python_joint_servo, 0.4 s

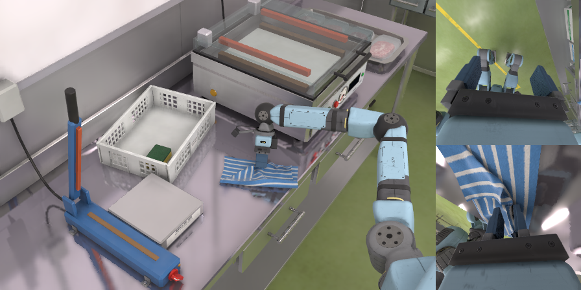R joints 70 115 -81 88 124 -87 -13, 267 -799 879, 12 43 -90, -27 -86 -44, 21. L joints 89 9 -64 86 87 -115 76, 575 -14 1031, 0 0 -100, 0 -100 0, 94. Torso joints 118. Camera 609 420 2071, -11 -74 -66, -99 15 1
right.servo_j([1.227, 2.002, -1.412, 1.529, 2.168, -1.525, -0.219])
right.gripper.move(0.021)
left.servo_j([1.551, 0.156, -1.125, 1.498, 1.515, -2.011, 1.325])
left.gripper.move(0.094)
torso.move(0.118)

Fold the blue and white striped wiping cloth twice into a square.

right.servo_j([1.207, 2.017, -1.335, 1.541, 2.115, -1.564, -0.184])
right.gripper.move(0.024)
